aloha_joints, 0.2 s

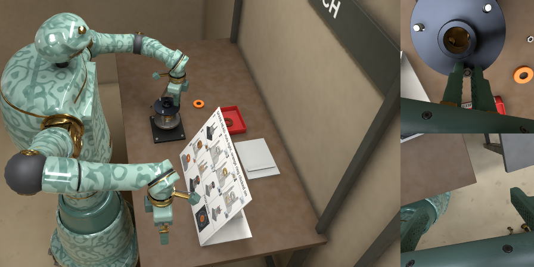R joints 12 129 -17 115 148 -82 33, 330 -465 319, 0 0 -100, 0 -100 0, 110. L joints 62 39 -59 113 122 -137 -87, 423 182 161, 0 0 -100, 38 92 0, 12. Torso joints 391. Base. Camera 322 -1011 1290, 12 66 -74, 99 -12 5
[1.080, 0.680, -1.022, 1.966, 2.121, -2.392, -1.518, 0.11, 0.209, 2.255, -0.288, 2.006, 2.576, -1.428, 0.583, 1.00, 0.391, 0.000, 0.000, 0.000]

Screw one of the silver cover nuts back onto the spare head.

[1.032, 0.657, -0.959, 1.966, 2.147, -2.475, -1.986, 0.07, 0.209, 2.255, -0.289, 2.006, 2.575, -1.427, 0.583, 1.00, 0.391, 0.000, 0.000, 0.000]
